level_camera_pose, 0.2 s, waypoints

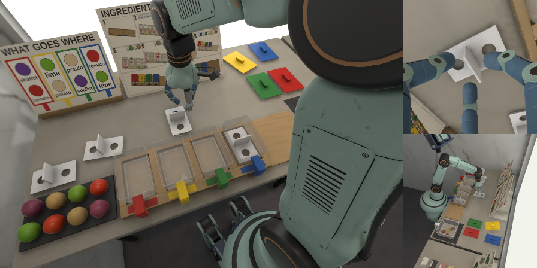R -51 429 399, 1 100 1, -63 1 -77, 35, tips 0 -26 147, 22 13 147, -22 13 147. Base. Head -29 57. Camera 528, 0 84 54, 100 0 0
R487607350501600501437501423035t500500500i500500500m500500500 B500500500 E500500

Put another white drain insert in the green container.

R479609351500600500435500424037i501500500
